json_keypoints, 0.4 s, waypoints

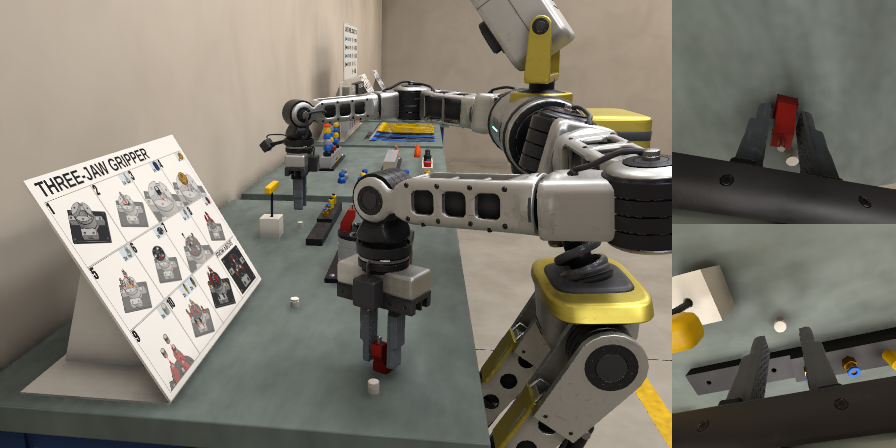R 520 -287 921, 0 0 -100, -1 -100 0, 30. L 284 395 885, 0 0 -100, -87 49 0, 26. Base. Camera 242 1135 1257, 13 -96 -26, -99 -13 0
{"right": {"points": [519.3, -286.2, 1041.3, 519.8, -261.6, 921.2, 519.2, -311.7, 921.4]}, "left": {"points": [283.2, 394.3, 1005.1, 263.8, 405.9, 885.1, 303.6, 383.5, 885.1]}, "base": [0.0, 0.0, 0.000]}

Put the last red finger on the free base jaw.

{"right": {"points": [519.3, -286.4, 1042.1, 519.7, -261.9, 922.0, 519.1, -311.9, 922.2]}, "left": {"points": [283.6, 395.1, 1006.2, 274.8, 399.5, 886.1, 292.2, 389.7, 886.2]}, "base": [0.4, 0.0, 0.000]}
